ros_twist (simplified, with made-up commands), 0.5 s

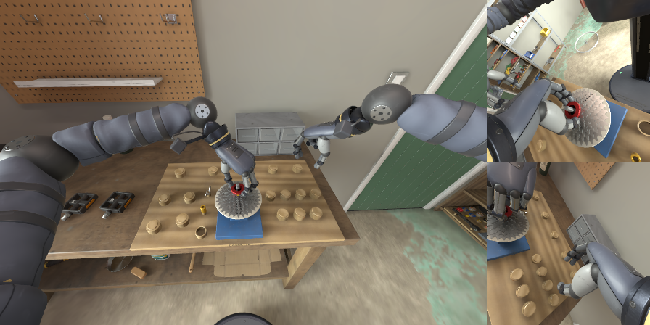R 522 -179 226, 0 -1 -100, 76 64 0, 47, tips 15 15 124, 24 78 125, 7 78 125, -10 41 66, -21 39 59. L 442 28 182, 1 -1 -100, 47 88 -1, 33, tips 16 -21 124, 24 -69 125, 6 -69 126, -10 -43 56, -22 -42 51. Base. Camera 134 3 544, 75 3 -66, 3 -100 0

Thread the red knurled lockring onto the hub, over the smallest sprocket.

right_twist: {linear: {x: 0.000, y: 0.000, z: 0.000}, angular: {x: 0.00, y: 0.00, z: 0.00}}
right_gripper: {position: 0.047}
right_thumb: {thumb_x: 0.000, thumb_y: 0.000, thumb_z: 0.000}
right_index: {index_x: 0.000, index_y: 0.000, index_z: 0.000}
right_middle: {middle_x: 0.000, middle_y: 0.000, middle_z: 0.000}
right_ring: {ring_x: 0.000, ring_y: 0.000, ring_z: 0.000}
right_little: {little_x: 0.000, little_y: 0.000, little_z: 0.000}
left_twist: {linear: {x: -0.006, y: 0.001, z: -0.001}, angular: {x: 0.01, y: 0.02, z: -2.01}}
left_gripper: {position: 0.018}
left_thumb: {thumb_x: 0.000, thumb_y: 0.000, thumb_z: 0.000}
left_index: {index_x: 0.000, index_y: 0.000, index_z: 0.000}
left_middle: {middle_x: 0.000, middle_y: 0.000, middle_z: 0.000}
left_ring: {ring_x: 0.000, ring_y: 0.000, ring_z: 0.000}
left_little: {little_x: 0.000, little_y: 0.000, little_z: 0.000}
cmd_vel: {linear: {x: 0.000, y: 0.000}, angular: {z: 0.000}}
